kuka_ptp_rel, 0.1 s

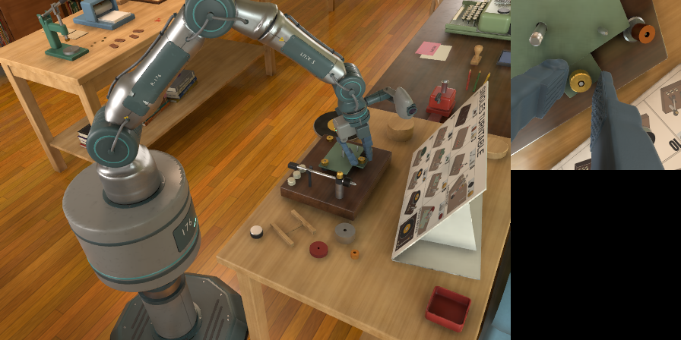R joints -19 39 94 2 33 83, 646 218 78, 22 10 -97, 89 39 24, 28. Torso joints 133. Base. Camera 663 -803 876, -25 73 -63, 97 24 -10

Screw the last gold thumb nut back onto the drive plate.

PTP_REL {A1 -0.28, A2 -1.12, A3 -0.14, A4 0.29, A5 1.34, A6 -1.15}
